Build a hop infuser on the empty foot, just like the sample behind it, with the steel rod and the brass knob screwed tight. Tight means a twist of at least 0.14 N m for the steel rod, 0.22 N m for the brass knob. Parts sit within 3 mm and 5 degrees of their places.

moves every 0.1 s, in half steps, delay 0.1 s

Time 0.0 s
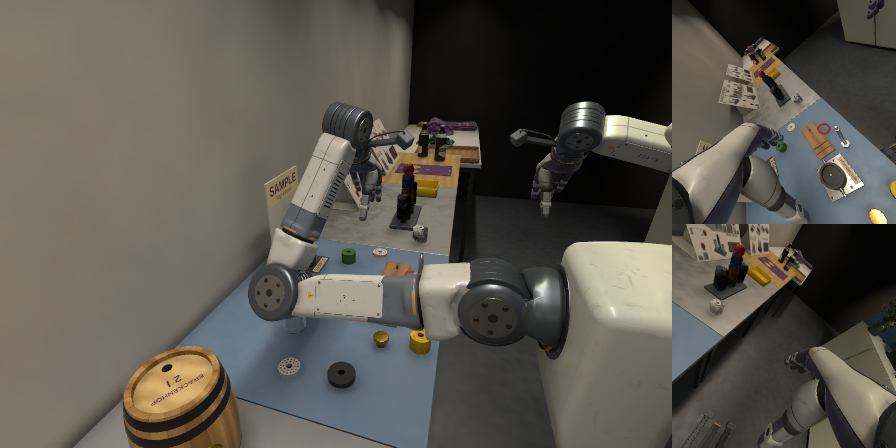C525 R621580444500600500534500594096t515488623i521606624m504606625r487607622l472604602e687553389 L517574433500600500466500406096t515512623i521394624m504394625r487393622l472396602e474592379

hold
R500498500 L500498500
R500490500e500490500 L500490500e500490500
R500478500e500478500 L500478500e500478500
R500466500e500466500 L500466500e500466500
R500458500e500460500 L500458500e500460500
R500450500e498454499 L500450500e499452502
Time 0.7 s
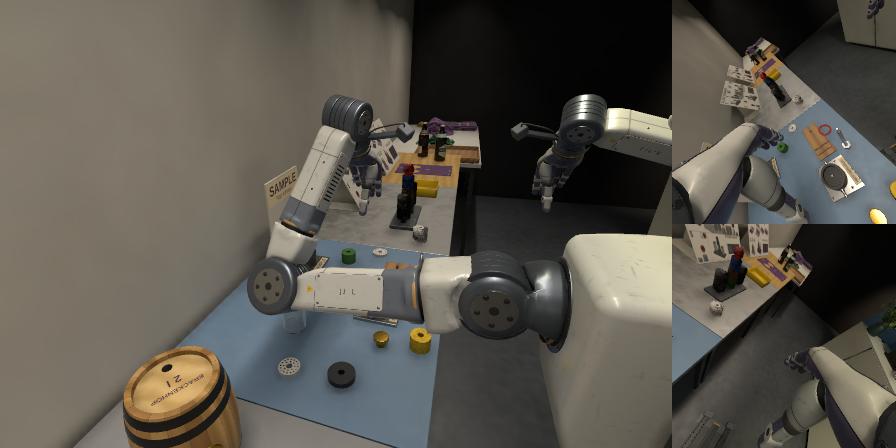C525 R621575444500600500534500594096t515488623i521606624m504606625r487607622l472604602e687547389 L517568433500600500466500406096t515512623i521394624m504394625r487393622l472396602e474586380

R500450500e498454499 L500450500e499450502
R500456500e500458500 L500456500e500456500
R500456500e500456500 L500456500e500456500
R500456500e500456500 L500456500e500456500
R500458500e500456500 L500458500e500458500
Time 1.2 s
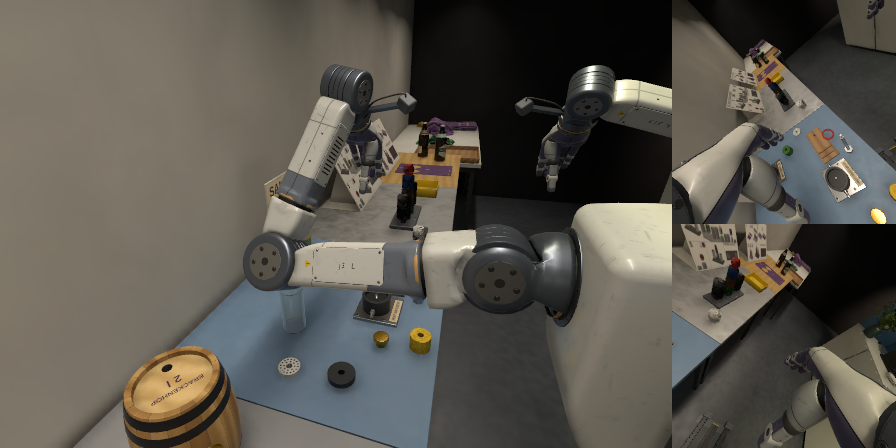C525 R621563444500600500534500594096t515488623i521606624m504606625r487607622l472604602e687535389 L517556433500600500466500406096t515512623i521394624m504394625r487393622l472396602e474574380

R500458500e500456500 L500458500e500458500
R500456500e500456500 L500456500e500456500
R500456500e500456500 L500456500e500456500
R500456500e500456500 L500456500e500456500
R500456500e500456500 L500456500e500456500
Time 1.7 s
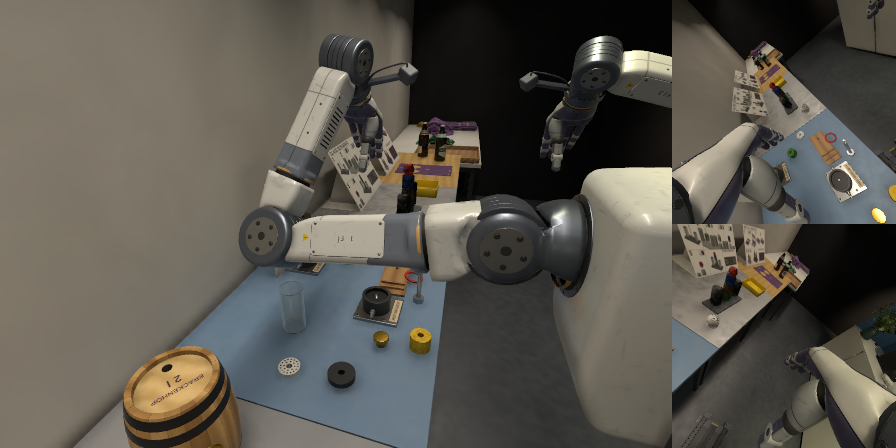C525 R621551444500600500534500594096t515488623i521606624m504606625r487607622l472604602e687524389 L517545433500600500466500406096t515512623i521394624m504394625r487393622l472396602e474563380

R500456500e500456500 L500458500e500458500
R498458499e500458500 L500458500e500458500
R500458500e500458500 L500458500e500458500
R500458500e500458500 L500458500e500458500
R500460500e500460500 L500460500e500460500
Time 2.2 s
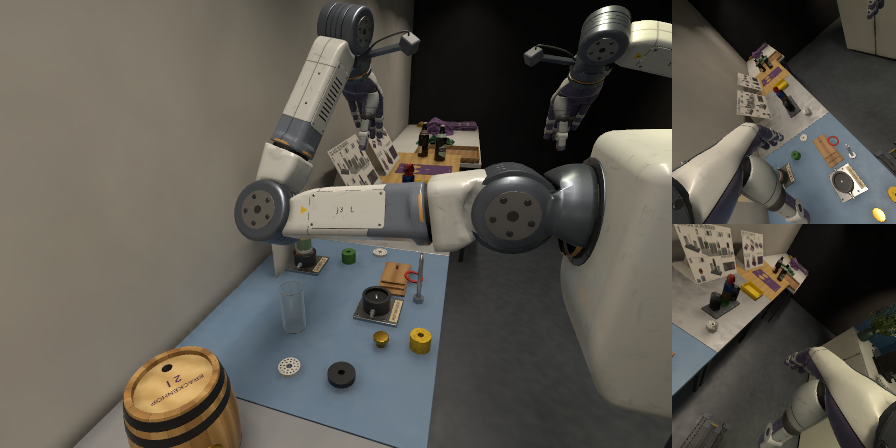C525 R621540444500600500534500594096t515488623i521606624m504606625r487607622l472604602e687513389 L517534433500600500466500406096t515512623i521394624m504394625r487393622l472396602e474551380

R500460500e500460500 L500460500e500460500
R500460500e500460500 L500460500e500460500
R500462500e500460500 L500462500e500462500
R500462500e500462500 L500462500e500462500
R500464500e502464501 L500464500e501464498
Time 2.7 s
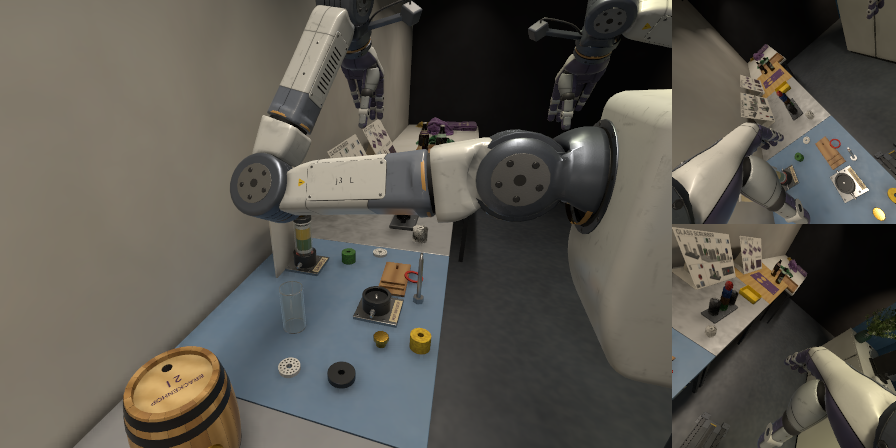C525 R621530444500600500534500594096t515488623i521606624m504606625r487607622l472604602e687503389 L517523433500600500466500406096t515512623i521394624m504394625r487393622l472396602e474541380

R500472500e503468503 L500472500e501472496
R500486500 L500486500
hold
hold
hold
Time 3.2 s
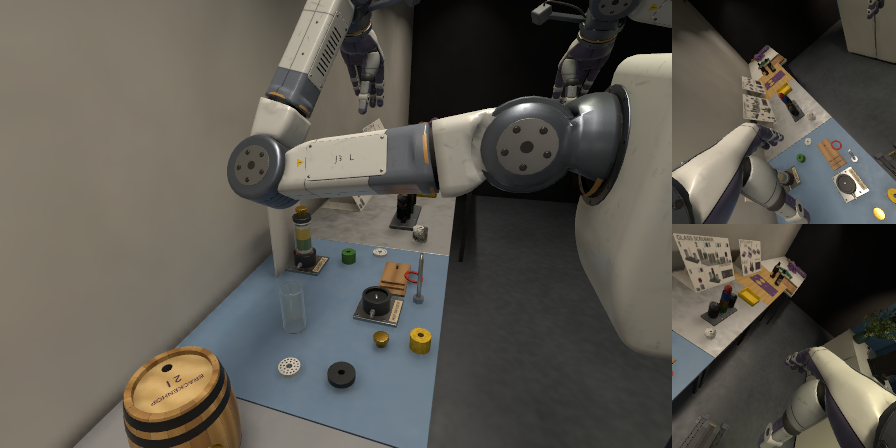C525 R621526444500600500534500594096t515488623i521606624m504606625r487607622l472604602e687498390 L517519433500600500466500406096t515512623i521394624m504394625r487393622l472396602e474538379

hold
hold
hold
B505500500
B514500500
B526500500
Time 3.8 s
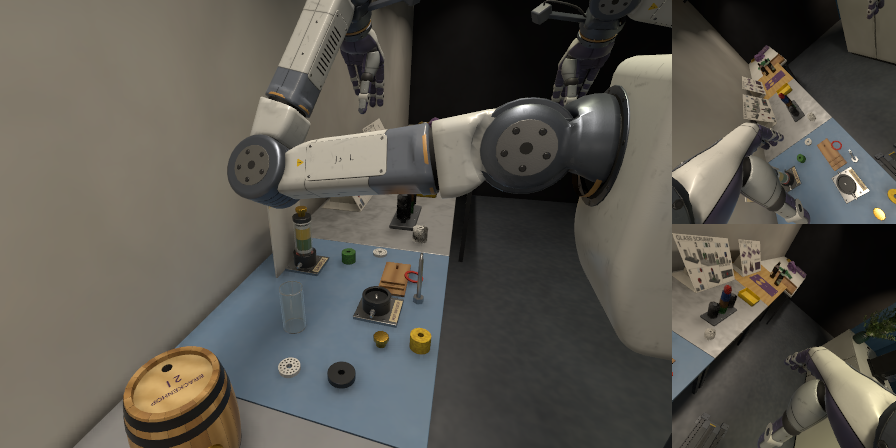C525 R621525445500600500534500594096t515488623i521606624m504606625r487607622l472604602e688498392 L518518434500600501466501406096t515512623i521394624m504394625r487393622l472396602e475537382

B537500499
B546500499
B553500499
B560500500
B565501500
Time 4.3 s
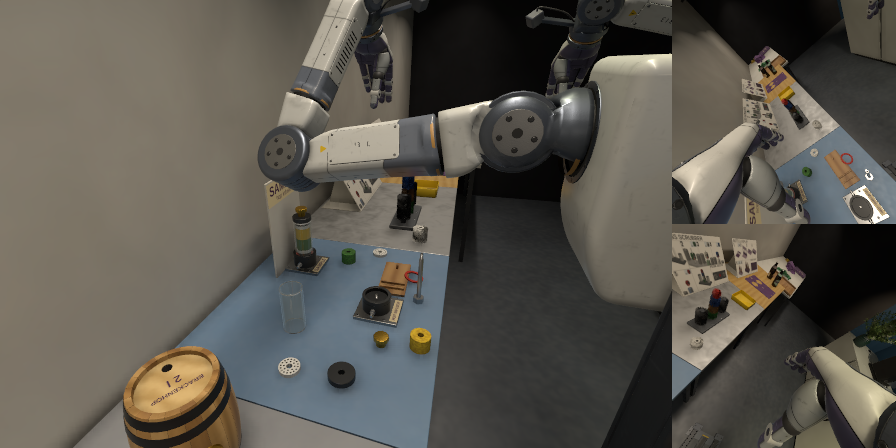C525 R630525470500600500534500594096t515488623i521606624m504606625r487607622l472604602e697498415 L527519459500600500466500406096t515512623i521394624m504394625r487393622l472396602e483537406

B567501499
B567500499
B566500499
B564500499
B559500499
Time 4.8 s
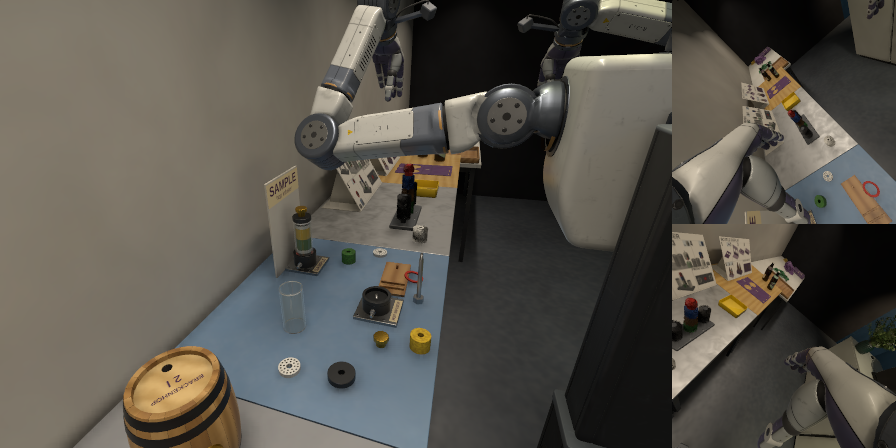C525 R643525504500600500534500594096t515488623i521606624m504606625r487607622l472604602e709498449 L540519494500600500466500406096t515512623i521394624m504394625r487393622l472396602e495537440

B550501499
B543501500
B533500500
B523500500
B511500500
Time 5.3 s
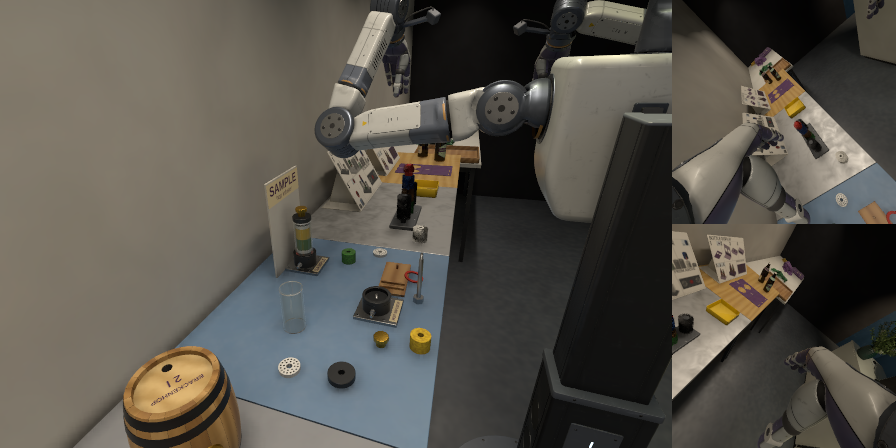C525 R650526524500600500534500594096t515488623i521606624m504606625r487607622l472604602e716498468 L547519514500600500466500406096t515512623i521394624m504394625r487393622l472396602e502537460

B503500502
B499500506
B499500513
B500500521
B501500528
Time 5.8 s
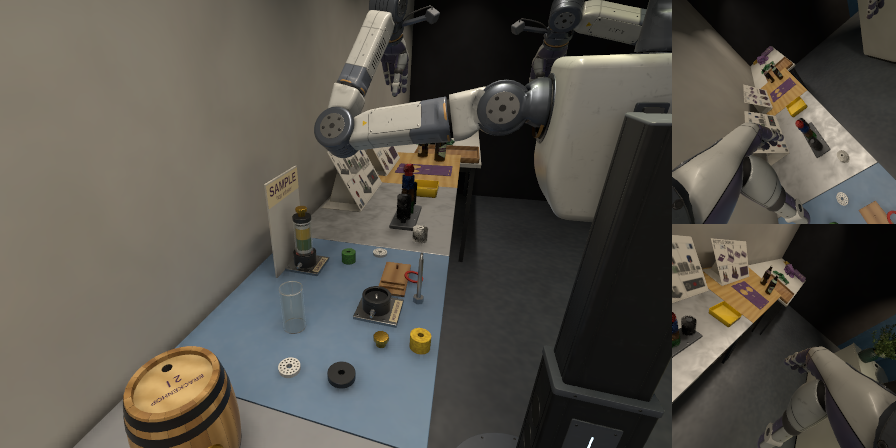C525 R645525524500600500531500595096t515488623i521606624m504606625r487607622l472604602e713498472 L542519510500600500469500405096t515512623i521394624m504394625r487393622l472396602e500537456

B501500534
B501500540
B500500546
B500500553
B500500558
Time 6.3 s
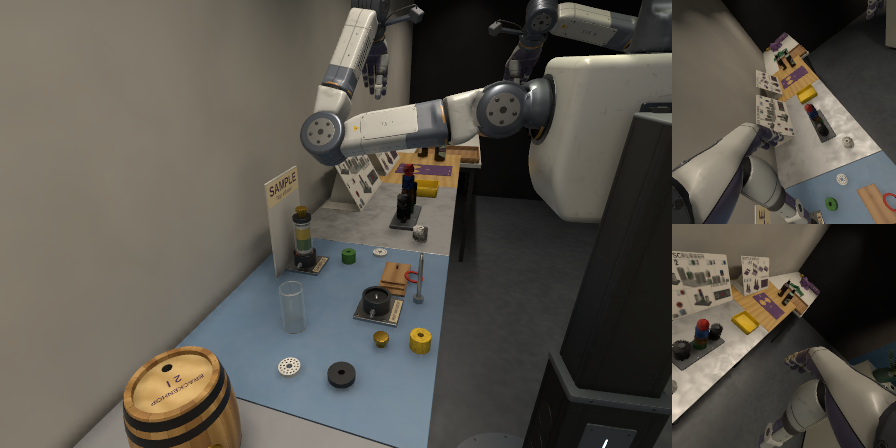C525 R625525526500600500515500599096t515488623i521606624m504606625r487607622l472604602e700498485 L525519496500600500484500401096t515512623i521394624m504394625r487393622l472396602e493538435

B500500562
B500500567
B500500571
B500500576
B500500578
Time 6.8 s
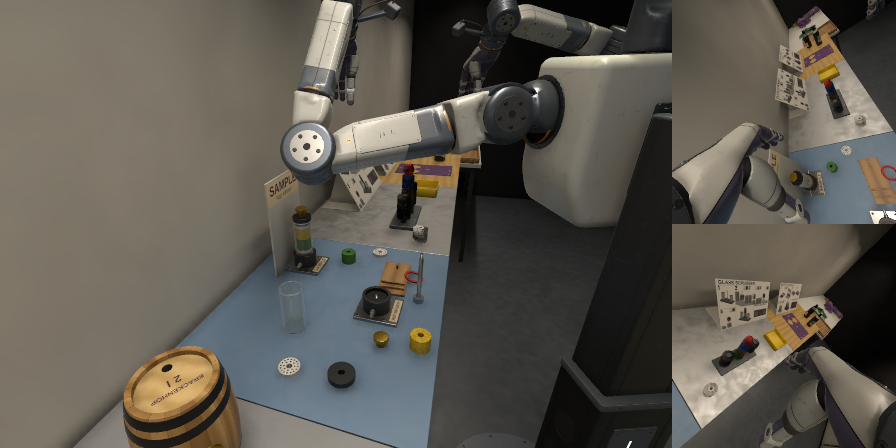C525 R592525521500600500490500599096t515488623i521606624m504606625r487607622l472604602e675498500 L503519467500600500510500401096t515512623i521394624m504394625r487393622l472396602e487538399

B500500580
B500500582
B500500585
B500500586
B500500585
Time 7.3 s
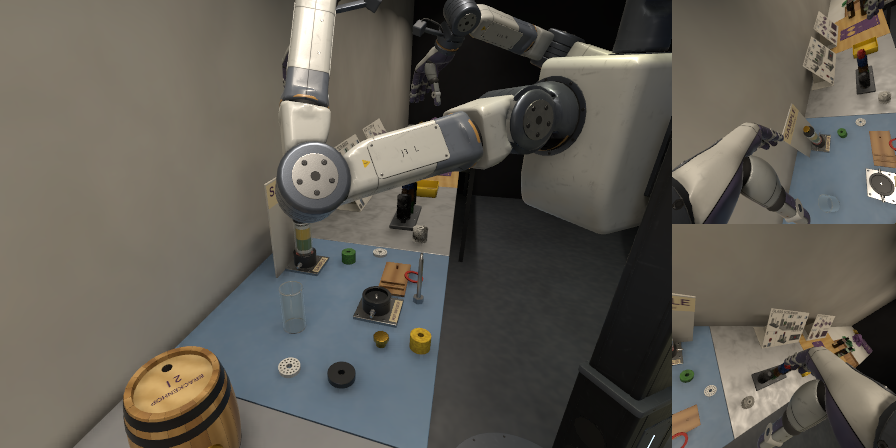C525 R555525504500600500460500592096t515488623i521606624m504606625r487607622l472604602e641498509 L488519425500600500540500408096t515512623i521394624m504394625r487393622l472396602e493538355

B500500584
B500500585
B500500584
B500500582
B500500579
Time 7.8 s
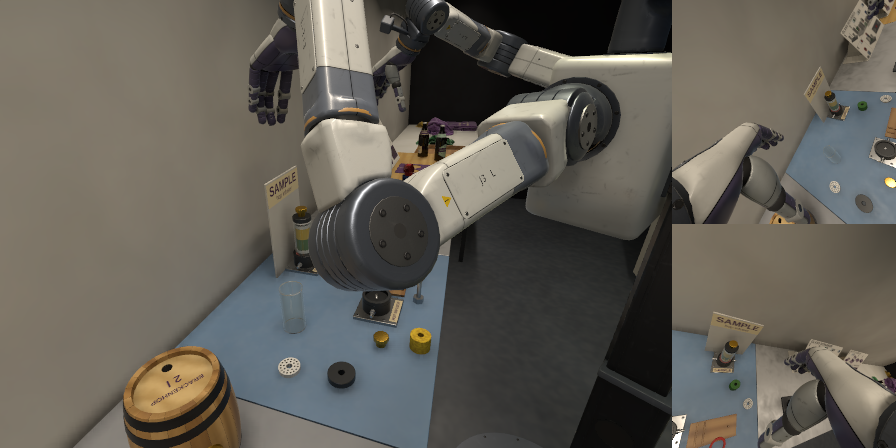C525 R526525476500600500434500575096t515488623i521606624m504606625r487607622l472604602e605498508 L486519380500600500566500425096t515512623i521394624m504394625r487393622l472396602e512538316

B500500577
B500500572
B500500568
B500500563
B500500559
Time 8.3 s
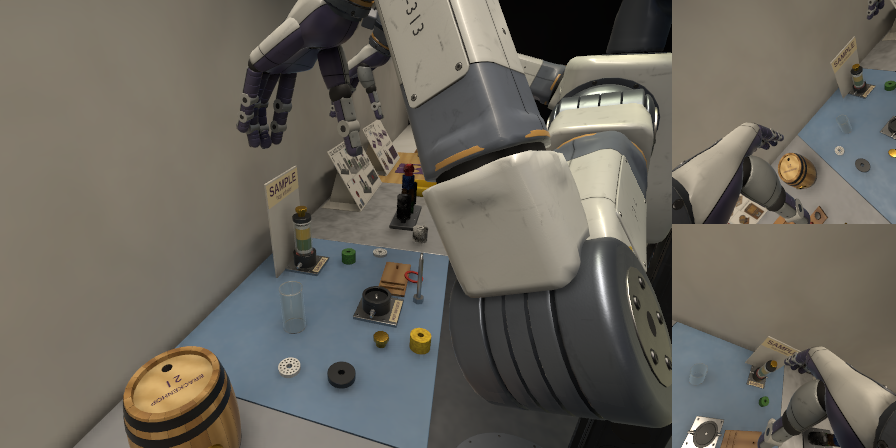C525 R508525445500600500416500554096t515488623i521606624m504606625r487607622l472604602e577498498 L495519342500600500584500445096t515512623i521394624m504394625r487393622l472396602e537538288

B500500554
B500500549
B500500543
B500500537
B500500529
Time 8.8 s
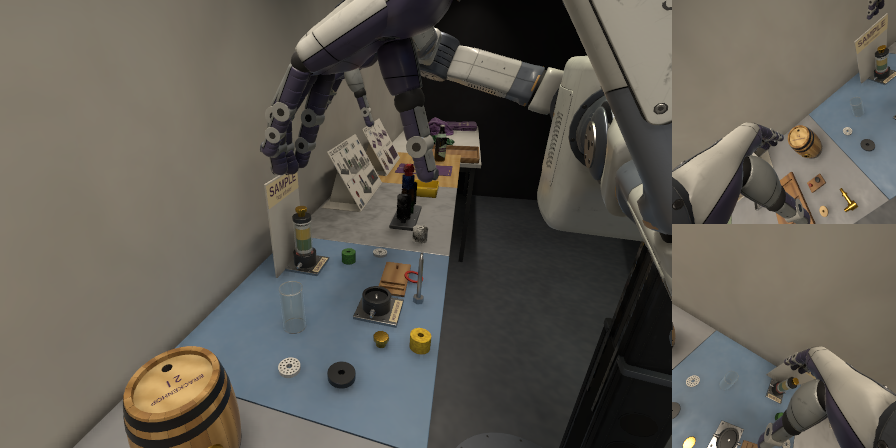C525 R501525424500600500408500539096t515488623i521606624m504606625r487607622l472604602e560498487 L506519320500600500592500461096t515512623i521394624m504394625r487393622l472396602e558538273

B500500523
B500500516
B500500509
hold
hold
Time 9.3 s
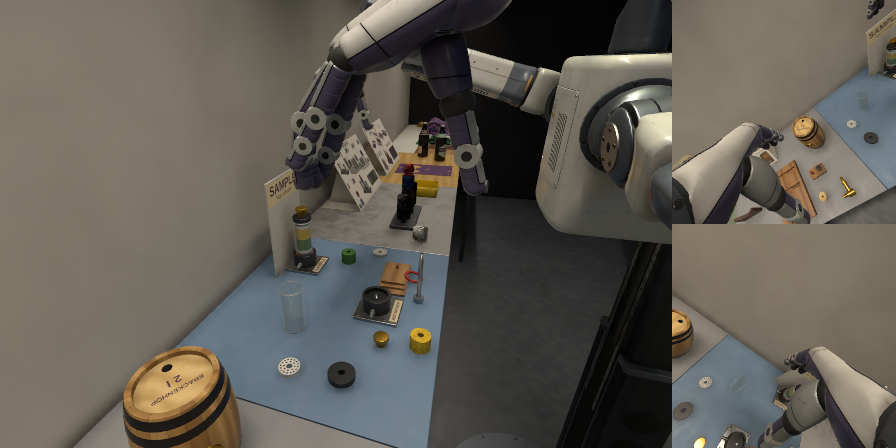C525 R500525417500600500406500534096t515488623i521606624m504606625r487607622l472604602e555498483 L511519314500600500594500466096t515512623i521394624m504394625r487393622l472396602e564537270

hold
hold
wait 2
Ri499500500m500496500
Ri497500500m500476497r500484501l500495502
Ri496500500m501450480r500456492l502471507
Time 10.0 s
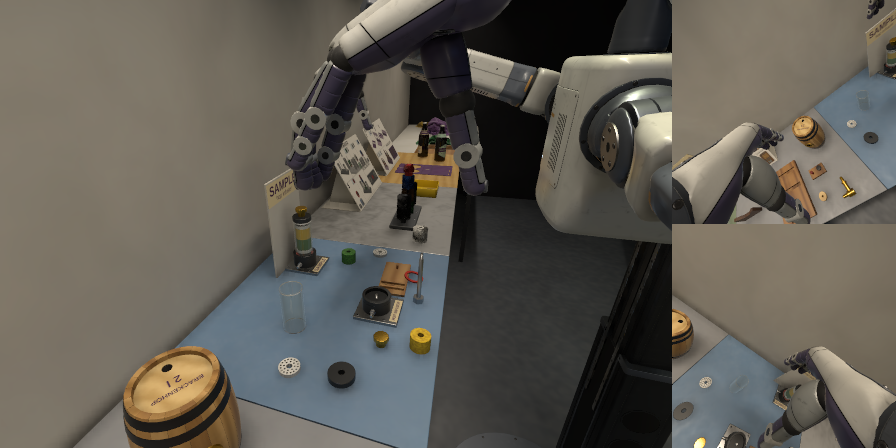C525 R500525417500600500406500534096t515488623i521606624m504603625r487606622l472604602e555498483 L510519314500600500594500466096t515512623i521394624m504394625r487393622l472396602e564537270

Ri495500500m502445456r502438465l506442491
Rm502466457r503453448l507442463
Rm501488474r502479458l505468455
Rl501493470
Rm500499495l500500490
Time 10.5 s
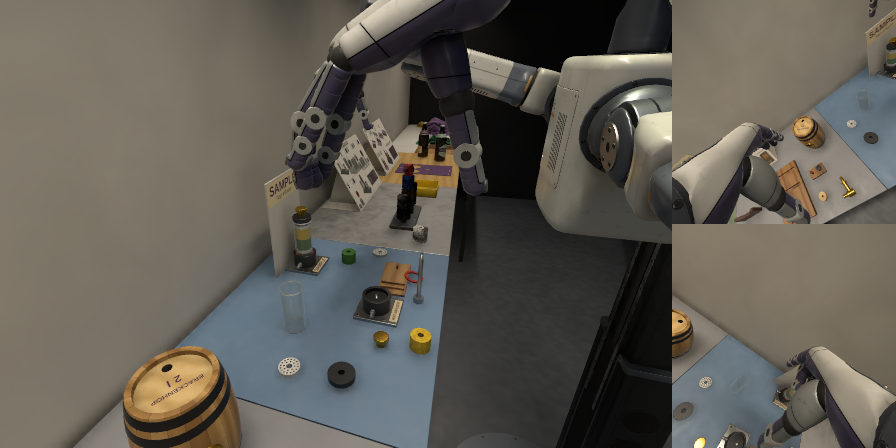C525 R500525417500600500406500534072t515488623i515605624m506544579r490540571l479538568e555498483 L510519314500600500594500466096t515512623i521394624m504394625r487393622l472396602e564537270

Rr500500498l501500498
Rr500500498l501500498
R501502498498500499500r500500498
R504506495494498498500r500500498l500500498
R505510491490496494500l500500498e501506508
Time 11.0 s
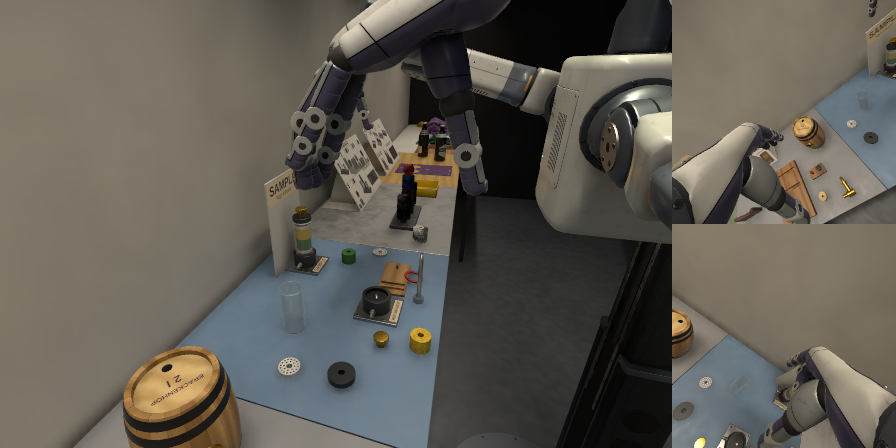C525 R500526417501600499406501534072t515488623i515605624m506544575r490539568l479539562e555499484 L510519314500600500594500466096t515512623i521394624m504394625r487393622l472396602e564537270

R508514488485496493500r500501499
R513518482478496489500r500501499e503512515
R519522477472494484500e506516521
R523522473466494481500e506520524
R529518469460494479500e505526528
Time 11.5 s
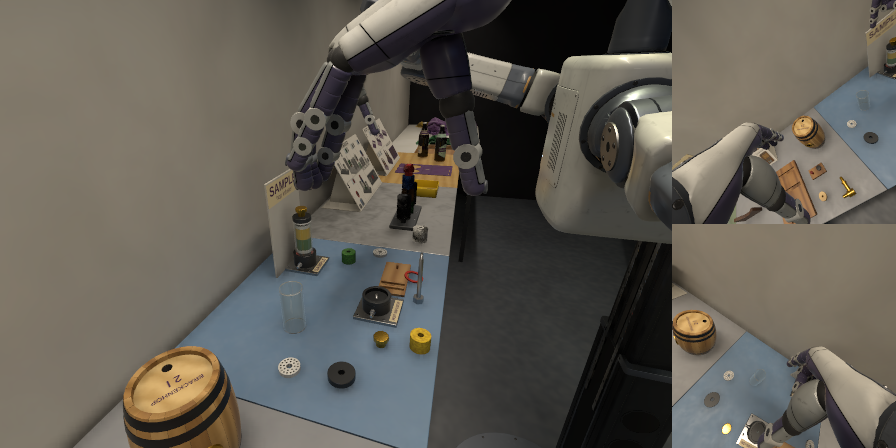C525 R504530412511598481405516528072t515488623i515605624m506544575r490540566l479539560e556503488 L510519314500600500594500466096t515512623i521394624m504394625r487393622l472396602e564538270

R535514465454494477500e507528532
R541510461448496472500e510532535
R545500460442498469500e513538537
R545486460438500465500e514540539
R547470461432504460500e517542541
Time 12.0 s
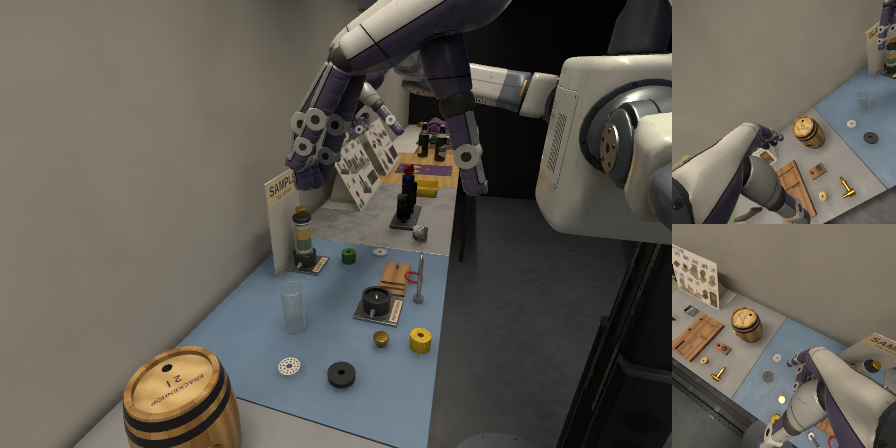C525 R515531400533575443412547511072t515488623i515605624m506544575r490540566l479539560e558511497 L510519314500600500594500466096t515512623i521394624m504394625r487393622l472396602e564537270

R544456469428508455500e522546545
R539440478425512452500e525550545
R531428492423514448500e529550546 Le500500500
R518416507420518443500e534552547
R501410527420522437500e538554545
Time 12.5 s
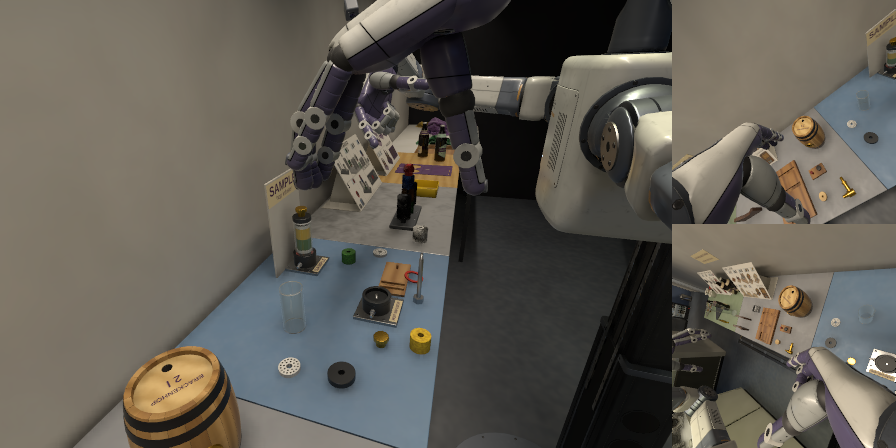C525 R526514393544508411439576477072t515488623i515605624m506544575r490540566l479539560e565523508 L510519314500600500594500466096t515512623i521394624m504394625r487393622l472396602e564538270

R484408547421526433500e540554542
R466414568419528428500e546554542
R452428588420530424500e552552544
R435448607423532418500e554552541
R425472622425532415500e557550538
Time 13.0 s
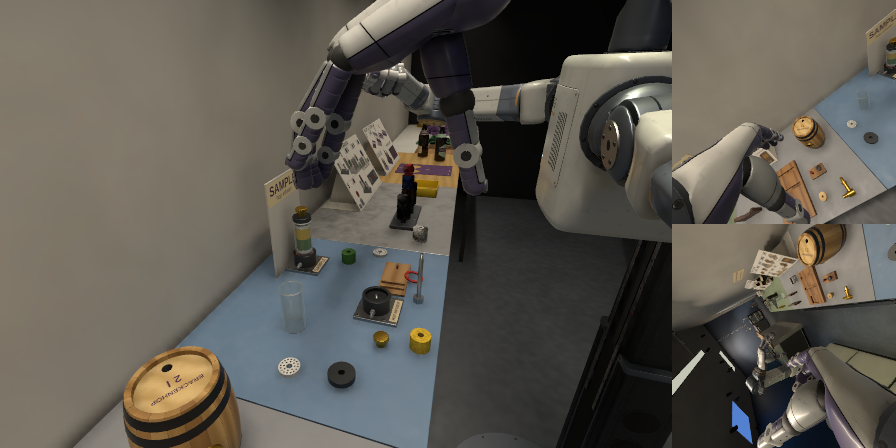C525 R516490410501432427477571434072t515488623i515605624m506544575r490540566l479539560e577535519 L510519314500600500594500466096t515512623i521394624m504394625r487393622l472396602e564538270

R420500631428532415500
R420532637431534412500e562542532
R429564636433532409500
R441594631439532408500
R457620624443530407500e566528525
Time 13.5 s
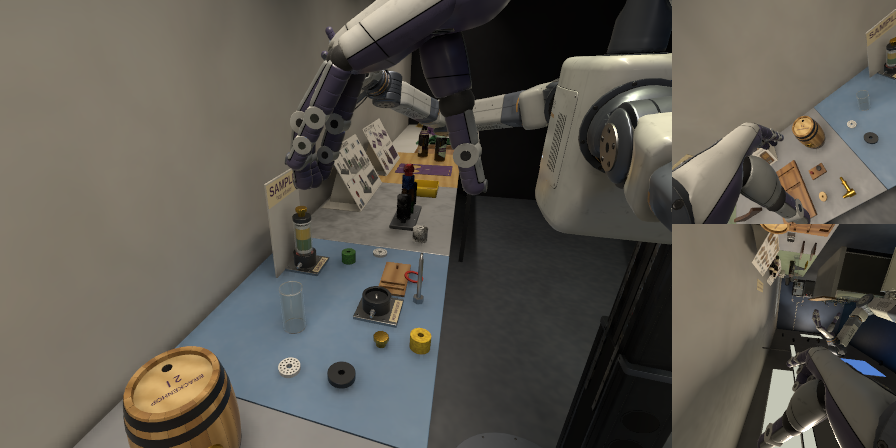C525 R493496446427433483494530405072t515488623i515605624m506544575r490540566l479539560e593545528 L510519314500600500594500466096t515512623i521394624m504394625r487393622l472396602e564537270

R476636611446530406500
R499652597449528406500
R522656579453526410500e564514518
R542656562456522413500e561508515
R559648545459518415500e555504513
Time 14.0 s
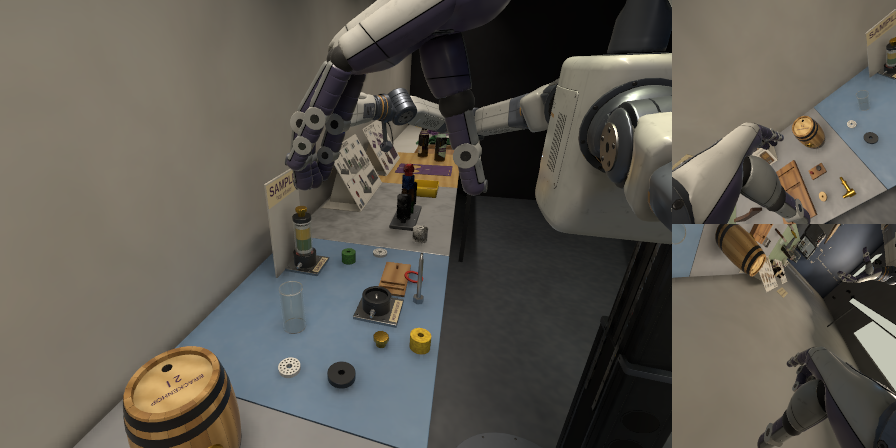C525 R491536473403510520479496402072t515488623i515605624m506544575r490540566l479539560e609549533 L510519314500600500594500466096t515512623i521394624m504394625r487393622l472396602e564537270

R572638533462518418500
R585624520468514423500e545498509
R595610512471512426500
R597590504475510431500e537496506
R598576496476508435500
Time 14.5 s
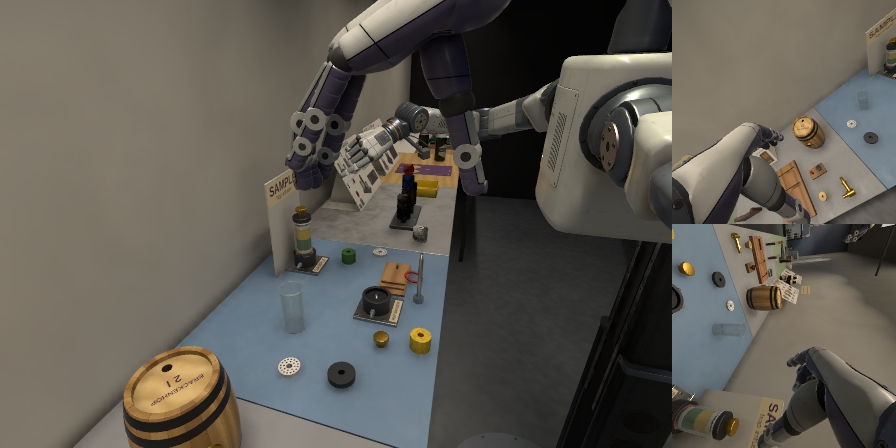C525 R513572479436575518460488409072t515488623i515605624m506544575r490540566l479539560e622548536 L510519314500600500594500466096t515512623i521394624m504394625r487393622l472396602e564537270

R596562492480506441500
R592548491483506446500e527496505
R583534492485504453500
R573526491487502460500
R562518492489502467500
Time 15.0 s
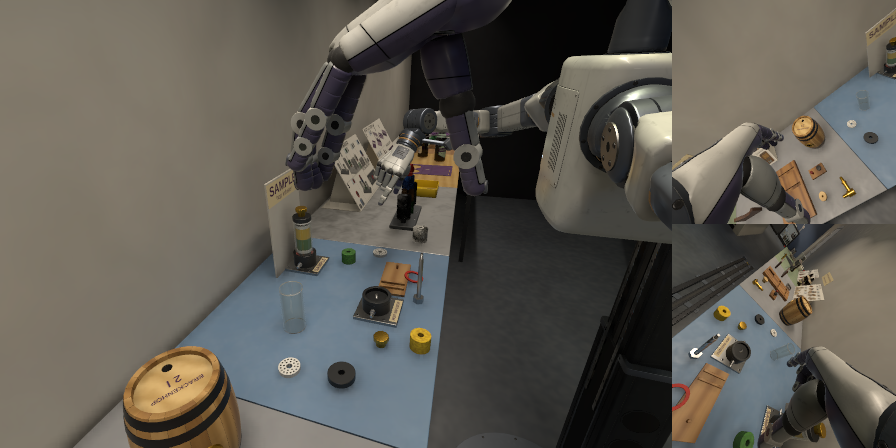C525 R539586477480598506451496413072t515488623i515605624m506544575r490540566l479539560e629546537 L510519314500600500594500466096t515512623i521394624m504394625r487393622l472396602e564537270

R551512493491500474500
R538508496493500478500
R527506496495500485500
R513502498
R504500498500500497500
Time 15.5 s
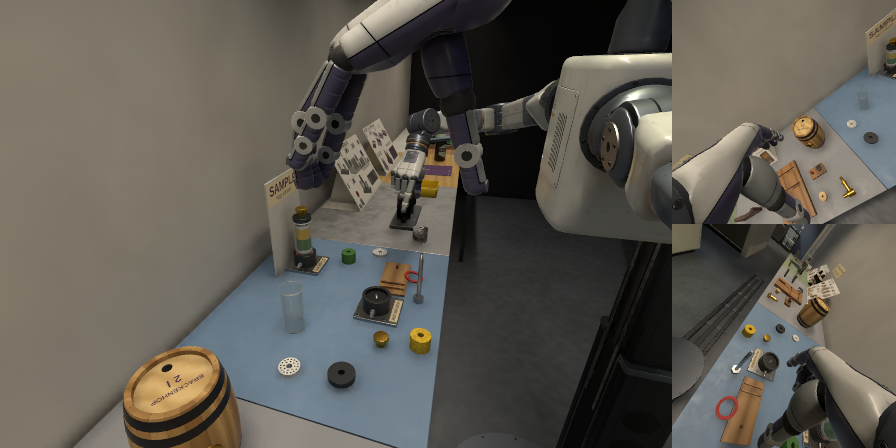C525 R551589475499600500450500413072t515488623i515605624m506544575r490540566l479539560e632545537 L510519314500600500594500466096t515512623i521394624m504394625r487393622l472396602e564537270

hold
hold
hold
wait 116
R502510501500498500500t500502500i500496501
R503524500t500504501i500492502l500500499
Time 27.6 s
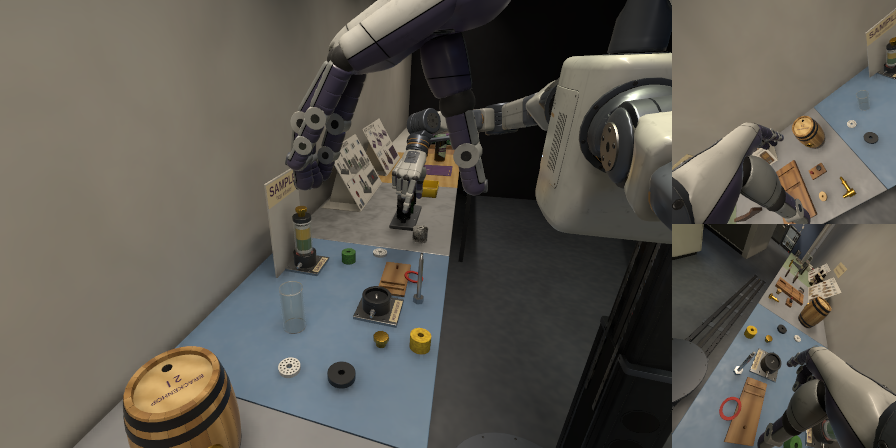C525 R551589475500600500450500413072t515488623i515605624m506544575r490540566l479539560e631545537 L510519314500600500594500466096t515512623i521394624m504394625r487393622l472396602e564537270

R503540500500496500500t500514504i500484504m500500497r500500498l500500498
R503550500500494500500t500504501i500497501m500500499r501500500l500500499
R503558500500494500500i500502499m500500501r500500501
R506562500500494500500t500498499i500505499r500500501l500500501
R506560500500494500500t500505501i500496501m501500500r499500500l500501500
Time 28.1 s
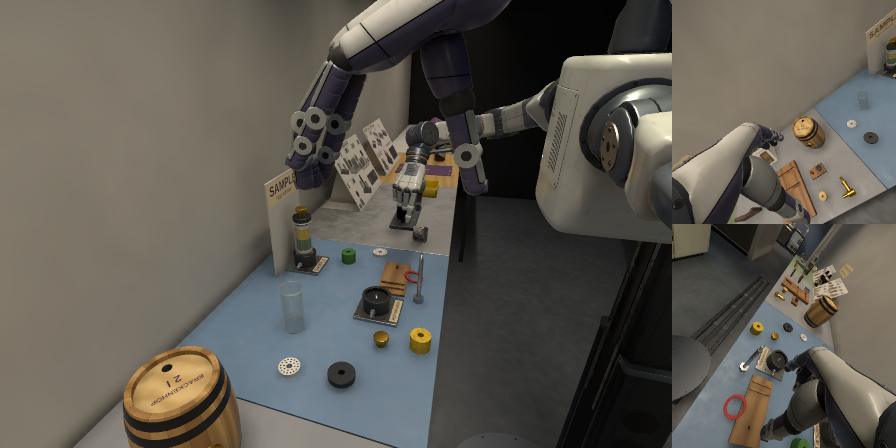C525 R552601475500600500454500411060t515495625i515597626m506543574r490540566l479539559e632549536 L510519314500600500594500466096t515512623i521394624m504394625r487393622l472396602e564537270

R506560500500494500500t500502500i500498500m501500500
R504560498500494500500t500508501i500491501m500500499r500500499
R506564500500494500500t500501499i500501499m499500500r501500500l501500501
R506562500500494500500t500504500i500497500l501500500
R508564499500494500500t500513501i501488501m500500497r500500497l500500498
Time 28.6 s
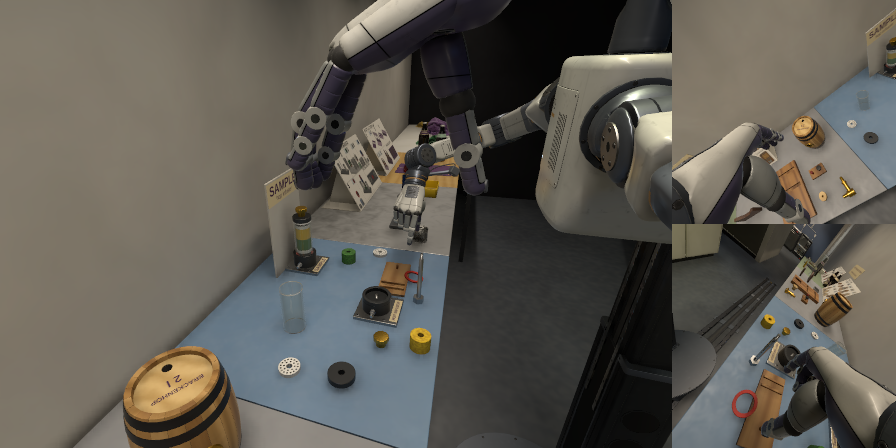C525 R553617475501600500459500409052t515501625i515593626m506544574r490540566l479539559e632555534 L510519314500600500594500466096t515512623i521394624m504394625r487393622l472396602e564537270

R507560501500494500500t500502500i500499500m501500500r499500500l500499500
R506560500502494501500t500509500i500492500m500500498r499500498l500500499
R503556497500494500500t500496499i500504499m500500502r500500502l500500501
R501552496500494500500t500509500i500491500m500500498r500501499l500501499
R501542496t500493499i500507499m500500502r500500502l500500501
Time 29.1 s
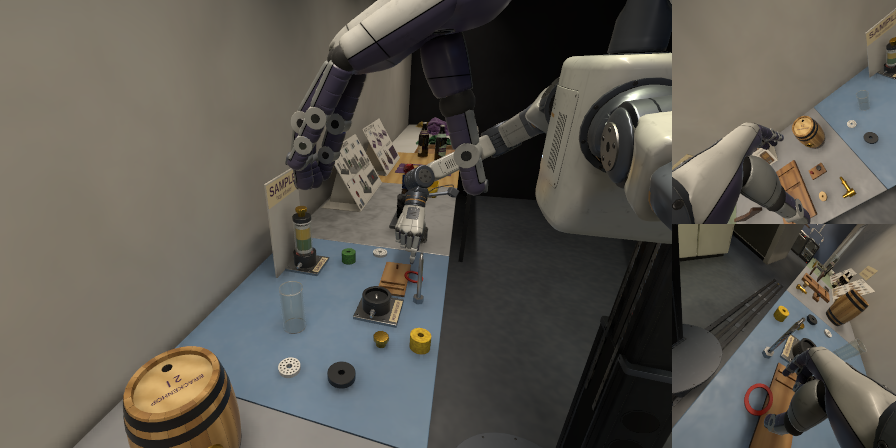C525 R554632475501600500464500407042t515508625i515586627m506543573r490540565l478539559e630562531 L510519314500600500594500466096t515512623i521394624m504394625r487393622l472396602e564537270

R503532497502498501500
R503518497i500508499
R503506500500498500500
hold
hold
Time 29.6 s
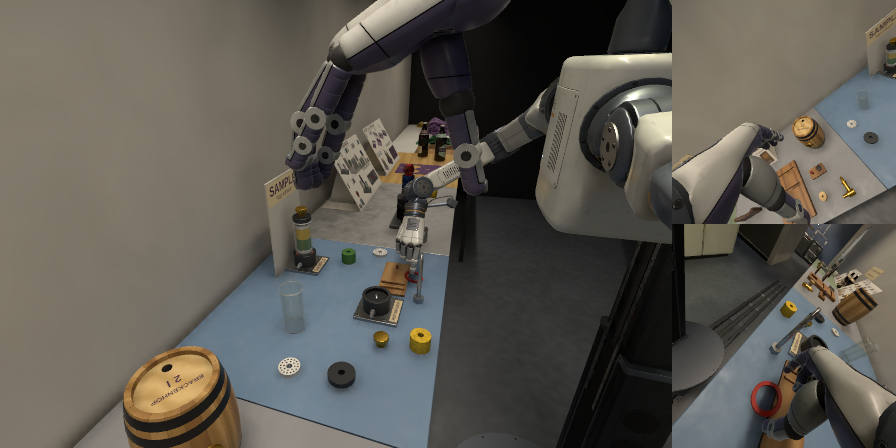C525 R555638474500600500467500406050t515503624i515591626m506544574r490540566l478539559e630564530 L510519314500600500594500466096t515512623i521394624m504394625r487393622l472396602e564537270

hold
R500502500t500503500i500498500
R501506498t500509500i500493500m500500498r500500498l501500499
R501510498t500504500i500497500m500500499r500500499l501500500
R503512500t500498500i500502500m500500501r500500501
R502512501m500500501r500500501
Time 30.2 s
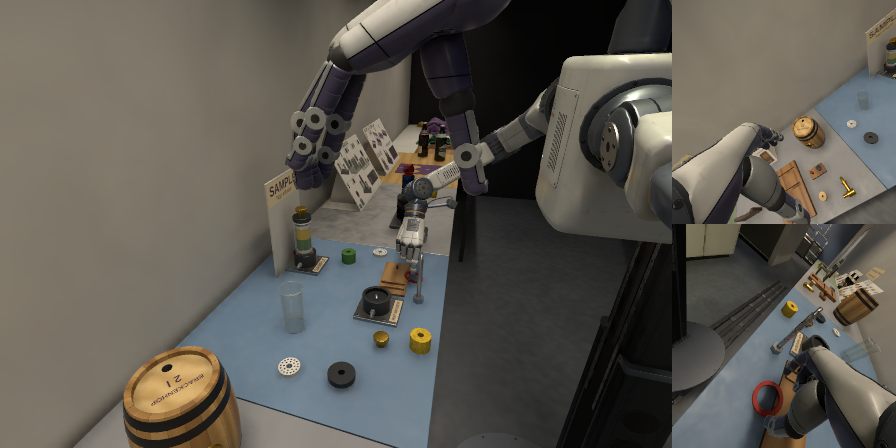C525 R555639474501600500467500406042t515508624i515587626m506544573r490540565l479539559e630564529 L510519314500600500594500466096t515512623i521394624m504394625r487393622l472396602e564537270

R502510501
R499510502
R500510500
R500512500
R499510502
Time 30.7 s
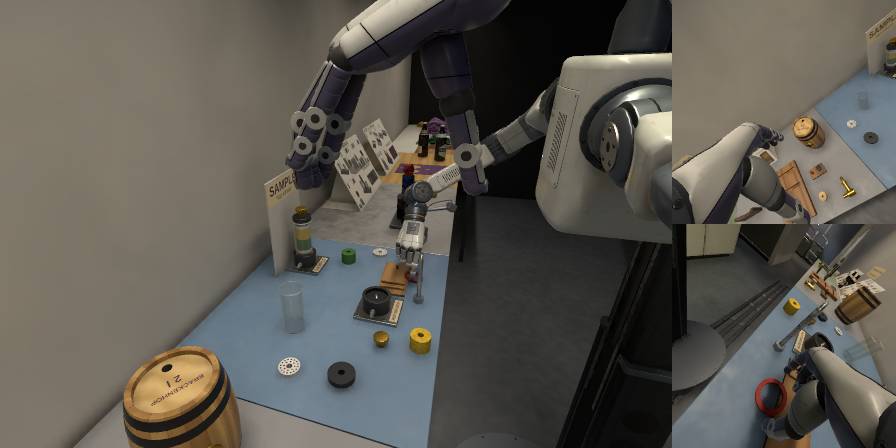C525 R555642474501600500467500406048t515504624i515590626m506544574r490540566l479539559e630566529 L510519314500600500594500466096t515512623i521394624m504394625r487393622l472396602e564537270

R499510502
R500512500
R501512498
R501512498
R500510500
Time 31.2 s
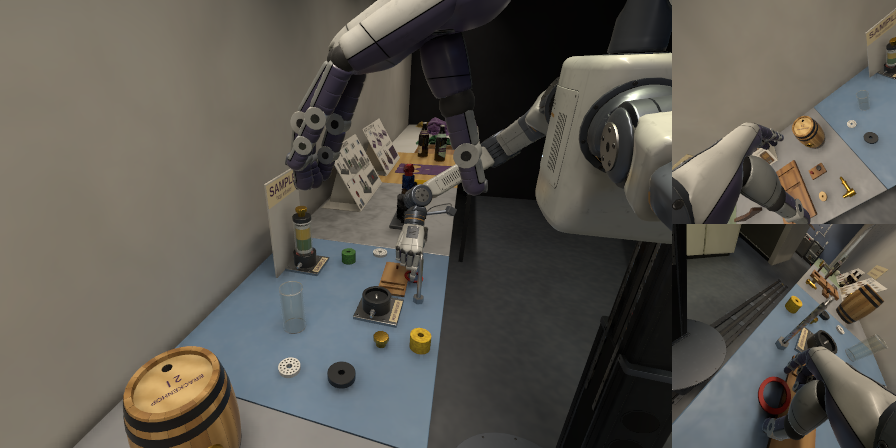C525 R555645474501600500467500406048t515504624i515590626m506544574r490540566l479539559e629567528 L510519314500600500594500466096t515512623i521394624m504394625r487393622l472396602e564537270

R498508499
hold
R499502502
R500502503
R502504501
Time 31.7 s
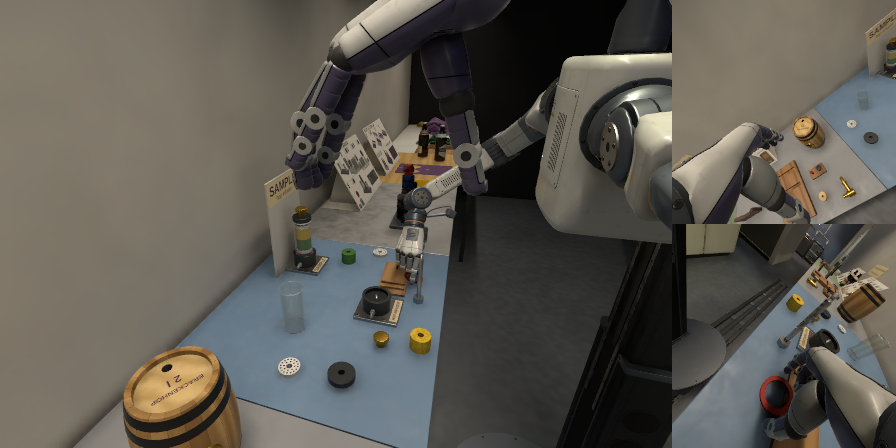C525 R555646474501600500467500406048t515504624i515590626m506544574r490540566l479539559e629568527 L510519314500600500594500466096t515512623i521394624m504394625r487393622l472396602e564537270

R500504500
hold
R499502502
R499502502
R500504500
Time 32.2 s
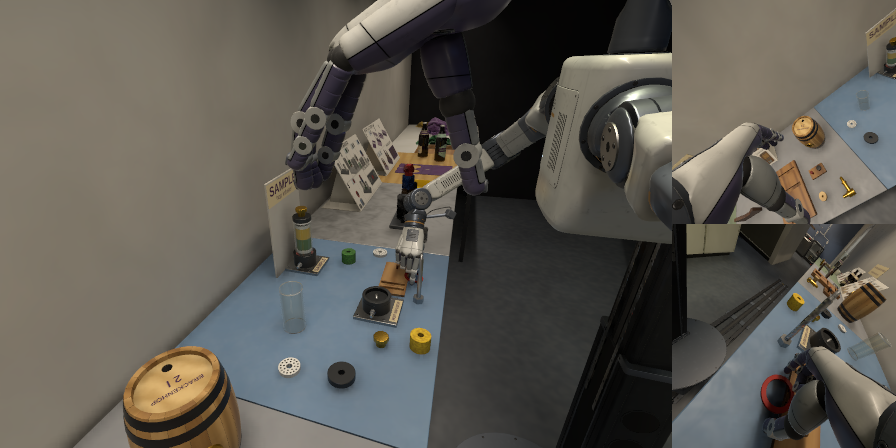C525 R555647475500600500467500406048t515504624i515590626m506544574r490540566l479539559e629568527 L510519314500600500594500466096t515512623i521394624m504394625r487393622l472396602e564537270

hold
R500504500
R500502500
R500502500
R500502500
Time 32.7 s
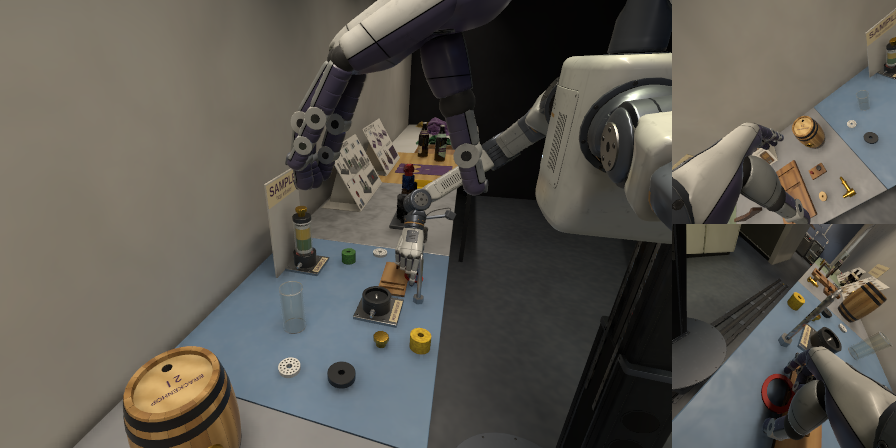C525 R555648474500600500467500406048t515504624i515590626m506544574r490540566l479539559e629568527 L510519314500600500594500466096t515512623i521394624m504394625r487393622l472396602e564537270

R500504500
R501504498
hold
R500502500
R502504501
R500500500
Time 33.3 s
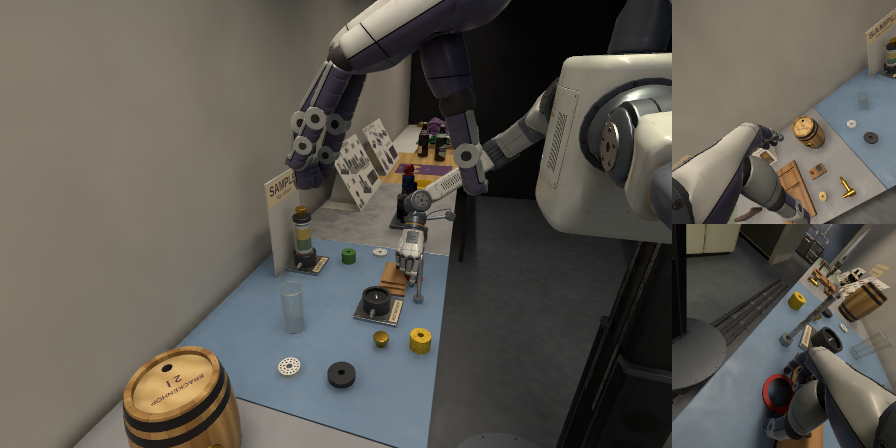C525 R555649474500600500467500406048t515504624i515591626m506544574r490540566l479539559e629569527 L510519314500600500594500466096t515512623i521394624m504394625r487393622l472396602e564537270

hold
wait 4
Rt500502500i500499500
R502500501t500512500i500489500
hold
Rt500510500i500489500
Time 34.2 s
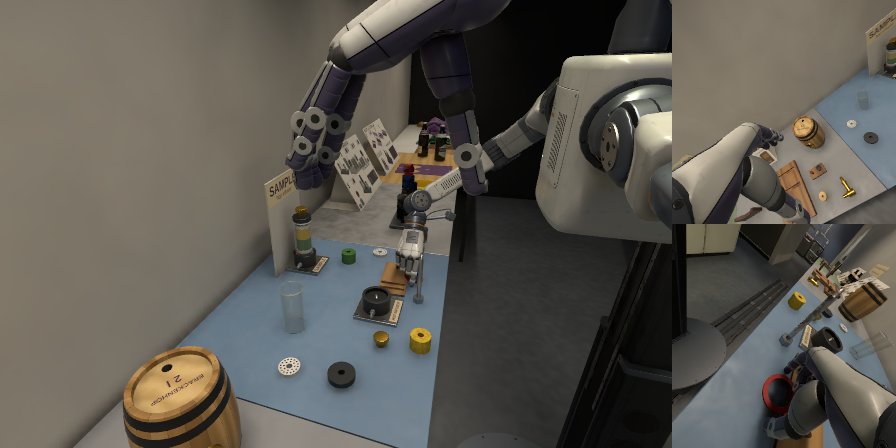C525 R555649474500600500467500406039t515510625i515585626m506544574r490540566l479539559e629569527 L510519314500600500594500466096t515512623i521394624m504394625r487393622l472396602e564537270

Rt500501500i500498500
Rt500505500i501495500m500500498r500501498l500500498
Rt500507499i501493499m500500497r500500497
Rt500509499i500491499m500500497r500500497l501500497
Ri500491499m500500497r500500497
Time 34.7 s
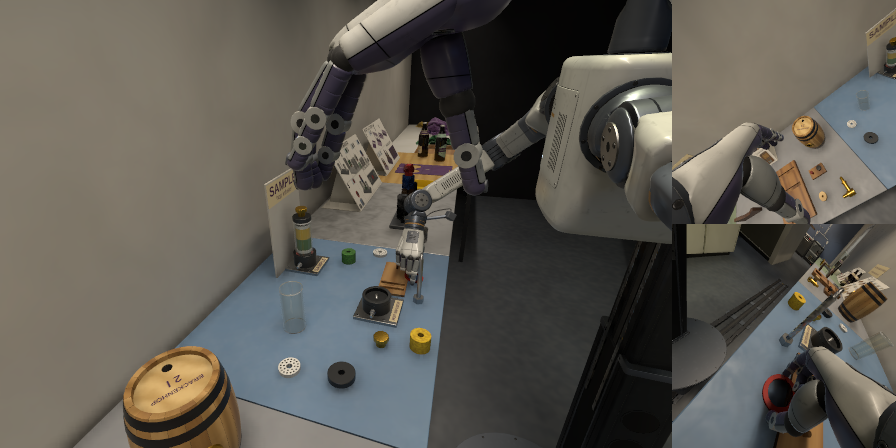C525 R555649474500600500467500406034t515514624i515582625m506544572r490540564l479539558e629569527 L510519314500600500594500466096t515512623i521394624m504394625r487393622l472396602e564537270

Rt501509499m500500497r500500497l501501498
Ri501491499m500500497r500500497l500500498
Rm500500497r500500497l500500498
hold
Rm500500497r500501497l500501498
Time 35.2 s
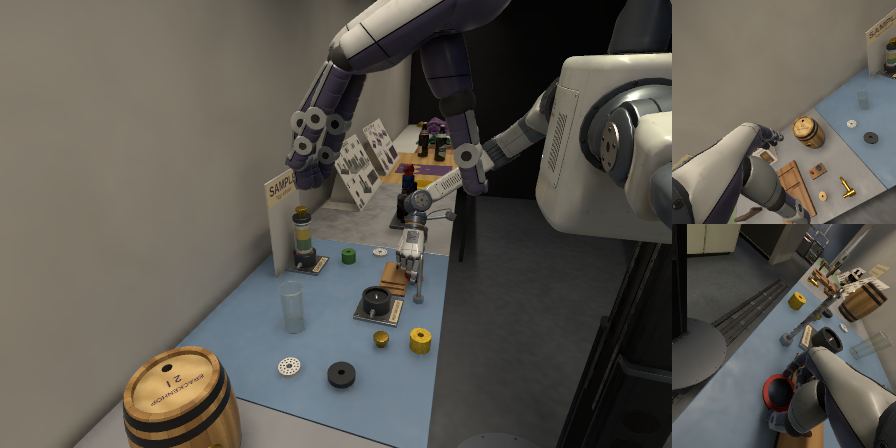C525 R555649474501600500467500406033t516514624i515581625m506544567r490540559l479540554e629569527 L510519314500600500594500466096t515512623i521394624m504394625r487393622l472396602e564537270

hold
Rt500509499i501491500m500500497l500501498
hold
Rm500501498r500501499l500501499
hold
hold
